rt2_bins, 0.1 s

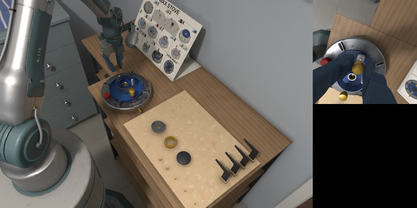R 513 255 132, 1 0 -100, 100 -7 1, 24. Camera 70 -460 893, 43 45 -78, 72 -69 -1

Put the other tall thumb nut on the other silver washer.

0 128 128 124 128 128 128 203
